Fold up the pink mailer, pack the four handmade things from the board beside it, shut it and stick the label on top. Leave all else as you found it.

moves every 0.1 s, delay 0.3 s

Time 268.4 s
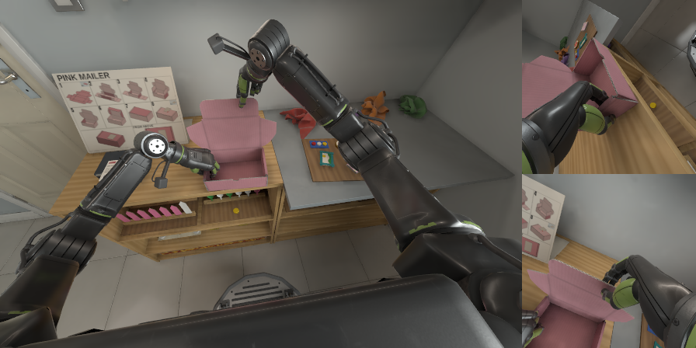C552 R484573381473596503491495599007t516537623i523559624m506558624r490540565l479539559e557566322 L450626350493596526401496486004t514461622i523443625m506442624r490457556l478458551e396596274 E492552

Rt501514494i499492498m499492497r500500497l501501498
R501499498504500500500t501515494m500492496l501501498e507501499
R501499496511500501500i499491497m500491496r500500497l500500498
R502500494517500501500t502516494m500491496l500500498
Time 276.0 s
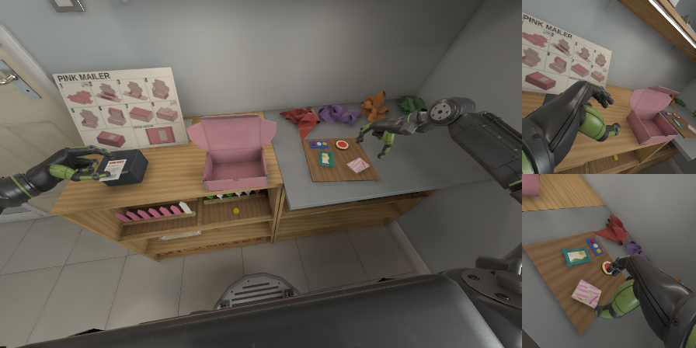C552 R598607365499600500455500589075t515502624i523592625m506592625r490540566l479539559e625565272 L392589330587541528522517404041t515481624i523425625m506425625r490459566l479461560e375590223 E492552

L486498495495491491500
L493498498497496496500
hold
L500500500500500500500
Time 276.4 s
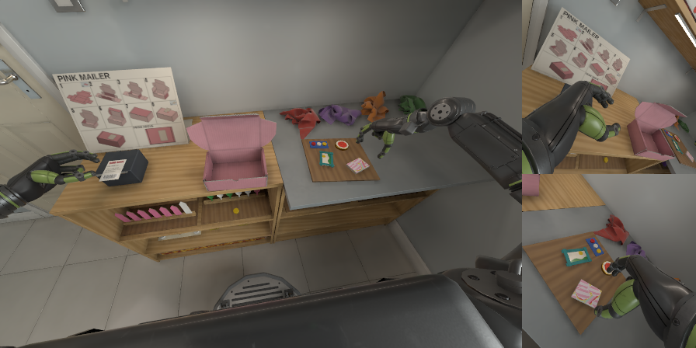C552 R598607365499600500454500589075t515502624i523592625m506592625r490540566l479539559e625565272 L384587328587527541542502409041t515481624i523425625m506425625r490459566l479461560e376590216 E492552

hold
R500507499
R499521498500499500500
R498531498
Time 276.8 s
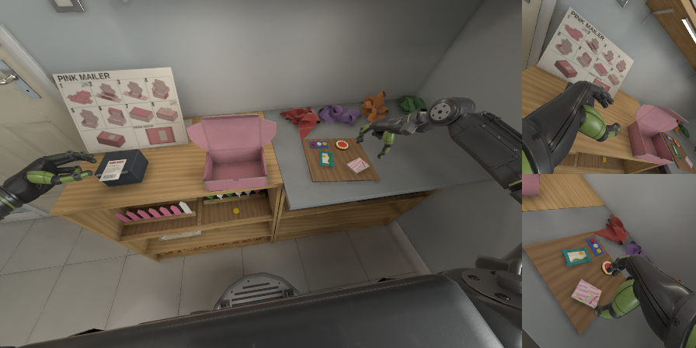C552 R597607365499600500455500589075t515502624i523592625m506592625r490540566l479539559e625565272 L383587328587526541542500409041t515481624i523425625m506425625r490459566l479461560e376589215 E492552

R498533498
R499528498
R499522499
R499518499
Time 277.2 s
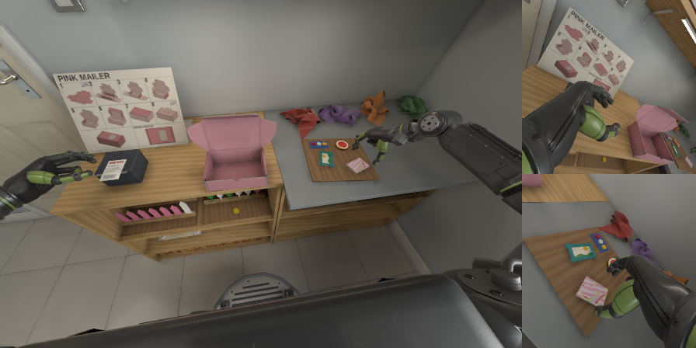C552 R597617365499600500454500589075t515502624i523592625m506592625r490540566l479539559e625567271 L383587328587526541542501409041t515481624i523425625m506425625r490459566l479461560e376590215 E492552

R499517499
R499512499
R499506499
hold
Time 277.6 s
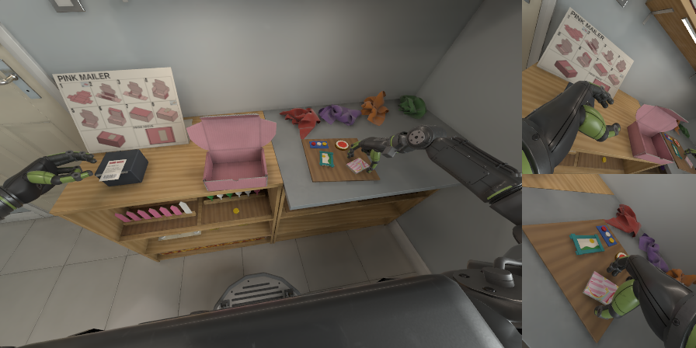C552 R596627364499600500454500589075t515502624i523592625m506592625r490540566l479539559e624571271 L383587328587526541542501409041t515481624i523425625m506425625r490459566l479461560e376590215 E492552

hold
hold
Rt500512500i500488500m500488500
Rt500507500i500496500m500497500r500500499
Rt501514500i500494500m500493500r500500497l500500498
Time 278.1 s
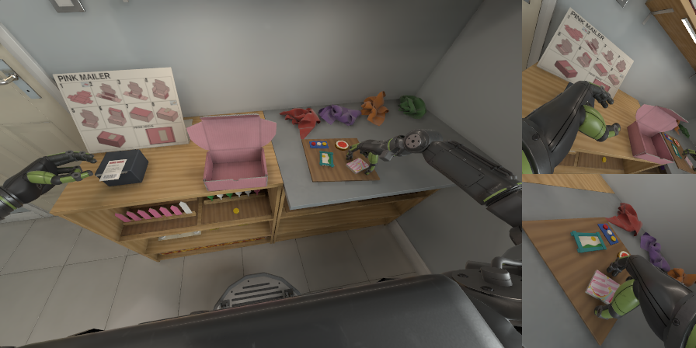C552 R596629365499600501454499589074t515502624i523592625m506591625r490540566l479539559e624572271 L384587328587526541542501409041t515481624i523425625m506425625r490459566l479461560e376590216 E492552

Rt501520499i500492500m500491499
Rr500500497l501500497
Rt501517498i500491500m500491499r500500497
Ri499491499m500492499r500500497l501501498
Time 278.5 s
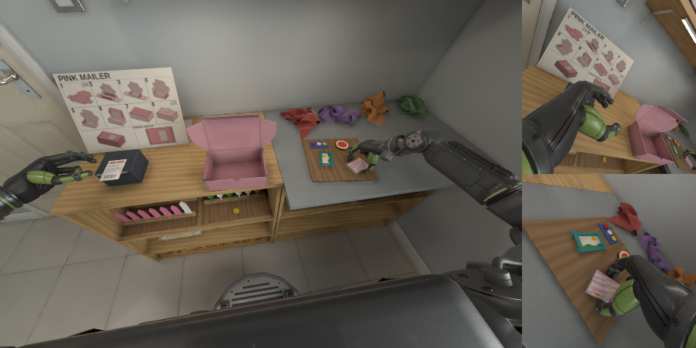C552 R596629364499600500454500589059t515511624i523584625m506585625r490540564l479539558e624572271 L384587328587526541542501409041t515481624i523425625m506425625r490459566l479461560e376590216 E492552

Rt501515497i499490499m500491499r500500497l500500498
Rt501516497i499490499m500491499r500500497l500500498
Rl500500498
hold
R500499499t501517497r500501498l500501498
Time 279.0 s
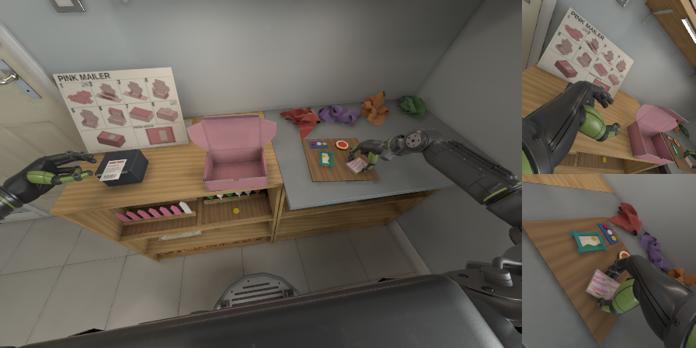C552 R596629364499600500454500589047t515517624i523579625m506579625r490540560l479539555e624572271 L384587328587526541542501409041t515481624i523425625m506425625r490459566l479461560e376590216 E492552

R500493499
R500483500
R500474500r499501499l500501499e504486500
R500468499e504486499
R501464499
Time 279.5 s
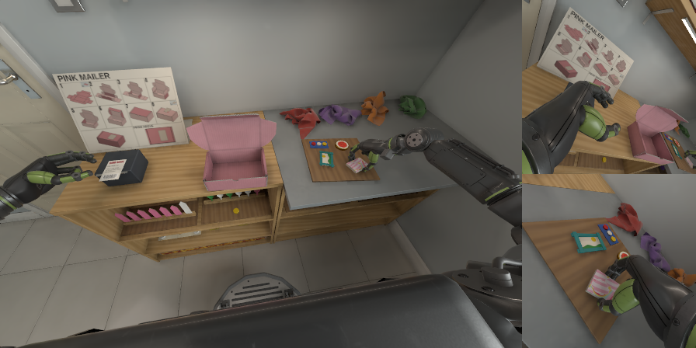C552 R596627364499600500454500589047t515517624i523579625m506579625r491541557l479540552e624571271 L383587328587526541542501409041t515481624i523425625m506425625r490459566l479461560e376590215 E492552

R501471499r500502499
R500486499
hold
R500499500
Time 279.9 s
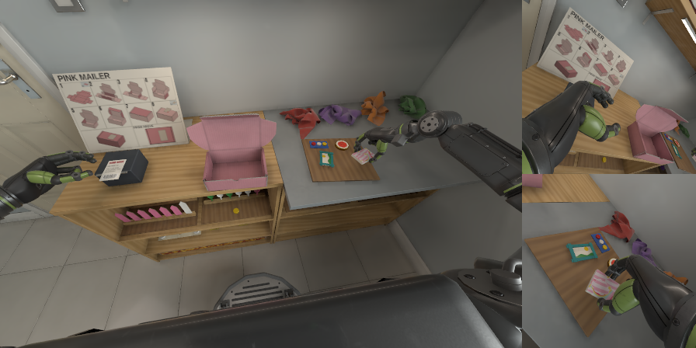C552 R597613364499600500454500589047t515517624i523579625m506579625r490541556l478541551e625566271 L383587328587526541542501409041t515481624i523425625m506425625r490459566l479461560e376589215 E492552

hold
R490495497500501500500
R471489493500503500500
R458485490500504500500
R452485489500505500500
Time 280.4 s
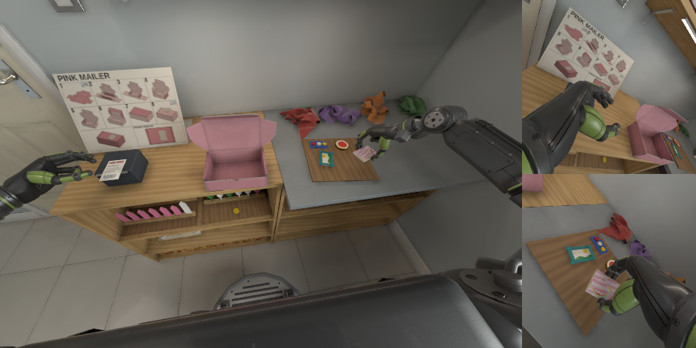C552 R596612364499600500454500589047t515517624i523579625m506579625r490543556l478541551e625565271 L383587328587526541542501409041t515481624i523425625m506425625r490459566l479461560e376589215 E492552

R451488490500505500500
R452492491500505500500
R453495491500505500500
R452495489500504501500
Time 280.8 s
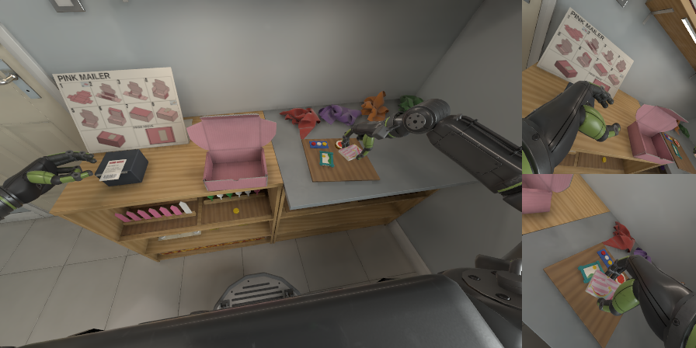C552 R577606360499600500460500592047t515517624i523579625m506579625r490543556l478541551e625566272 L384587328587526541542501409041t515481624i523425625m506425625r490459566l479461560e376590215 E492552

R452495489500504501500
R453496489500505500500
R452497490500505500500
R452497490499505500500e469514531
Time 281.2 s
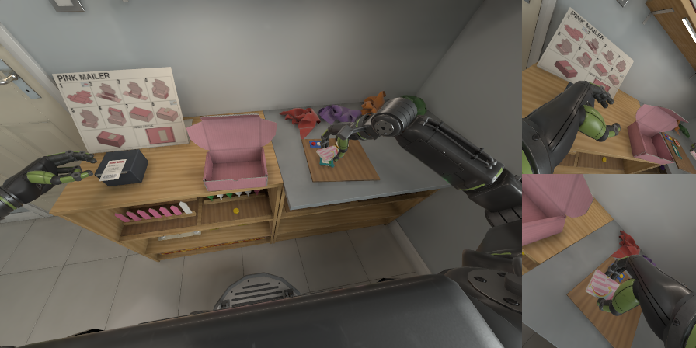C552 R556604356499600500466500594047t515517624i523579625m506579625r490543556l478541551e620572280 L384587328587526541542501409041t515481624i523425625m506425625r490459566l479461560e376589215 E492552

R452497490499505500500e465512532
R452497489500504500500e462511530
R452497489500504500500
R454497489500505500500
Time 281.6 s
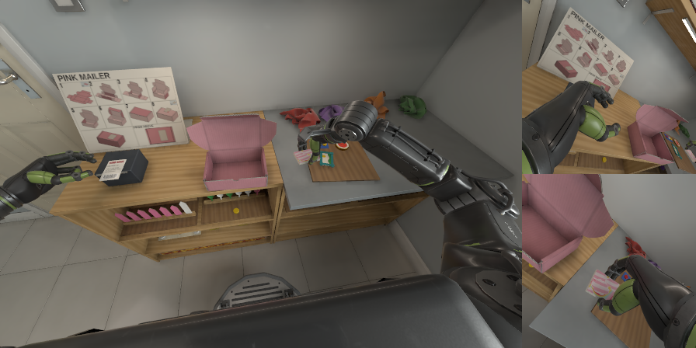C552 R535602352499600500474500597047t515517624i523579625m506579625r490543556l478541551e608579293 L384587328587526541542501409041t515481624i523425625m506425625r490459566l479461560e376589215 E492552

R453499492500504500500
R453500498
R453502502500501500500
R453504504500502500500
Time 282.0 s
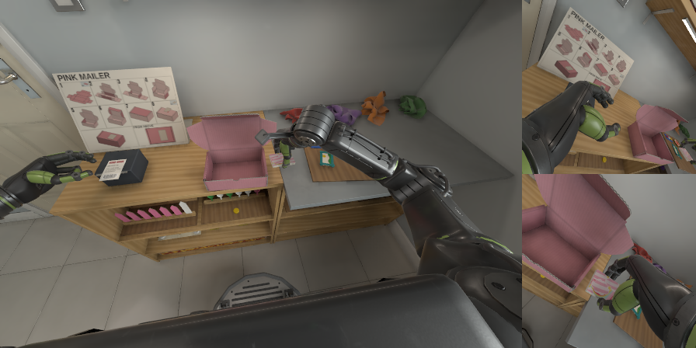C552 R514602347499600500481500598047t515517624i523579625m506579625r490543556l478541551e590584306 L384587328587526541542501409041t515481624i523425625m506425625r490459566l479461560e376589215 E492552

R453504504
R453504503501501501500e457494509
R454506504501501501500e462486510
R457512506e465489506
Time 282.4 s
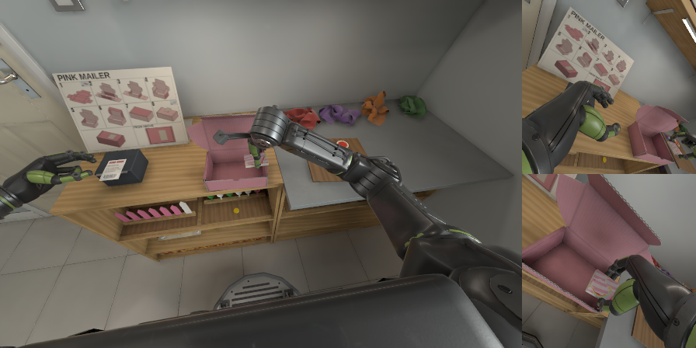C552 R493603349500600499483501599047t515517624i523579625m506579625r490543556l478541551e569585313 L384587328587526541542500409041t515481624i523425625m506425625r490459566l479461560e377589215 E492552

R461520507
R468527508
R478534507
R491538504
